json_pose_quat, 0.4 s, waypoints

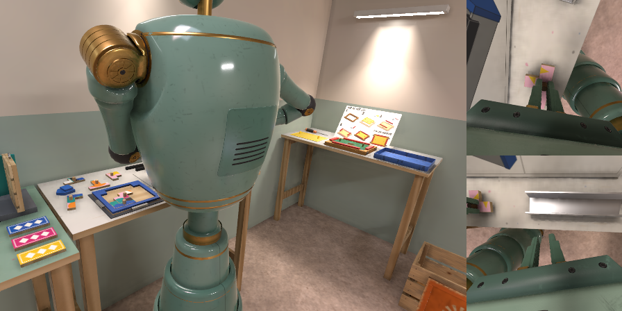R 215 -296 71, 25 7 -97, 26 -97 0, 20. L 281 -119 28, 0 0 -100, -100 0 0, 11. Base. Camera -574 494 516, 65 -69 -32, -71 -70 8
{"right": {"position": [0.215, -0.296, 0.071], "rotation": [0.018, -0.983, -0.129, -0.130], "gripper": 0.020}, "left": {"position": [0.281, -0.119, 0.028], "rotation": [0.001, -0.707, 0.707, 0.000], "gripper": 0.011}, "base": [0.000, 0.000, 0.000]}

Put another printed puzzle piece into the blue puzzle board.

{"left": {"position": [0.283, -0.111, 0.060], "rotation": [-0.002, -0.822, 0.569, 0.001], "gripper": 0.000}}
